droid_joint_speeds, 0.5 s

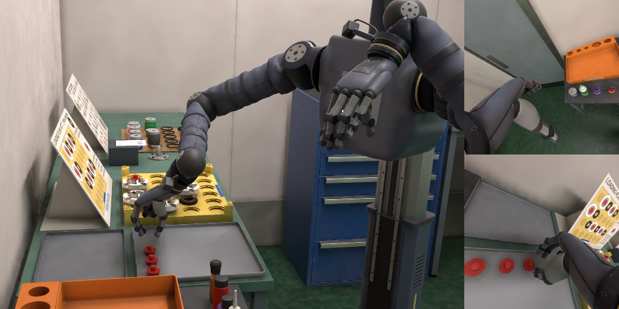R joints 42 55 -70 107 23 -91 112, 485 -345 888, 0 0 -100, 53 -85 0, 25, tips 15 27 124, 24 67 125, 6 67 125, -10 40 66, -22 40 59. L joints 71 50 -31 124 67 -115 51, 468 250 1272, 0 0 -100, -100 0 0, 96, tips 15 12 123, 21 -106 124, 4 -106 125, -13 -107 122, -28 -104 102. Torso joints 805. Base. Camera 1276 875 1524, -63 -72 -28, -76 65 3

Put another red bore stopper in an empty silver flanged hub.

[-0.03, -0.03, -0.01, -0.05, -0.03, 0.06, 0.00, 0.73, 0.000, 0.000, 0.000, 0.000, 0.000, 0.000, 0.000, 0.000, 0.000, 0.000, 0.000, 0.000, 0.000, 0.000, 0.000, 0.00, 0.00, 0.00, 0.00, 0.00, 0.00, 0.00, 0.00, 0.000, 0.000, 0.000, 0.000, 0.000, 0.000, 0.000, 0.000, 0.000, 0.000, 0.000, 0.000, 0.000, 0.000, 0.000, 0.000, 0.000, 0.000, 0.000]
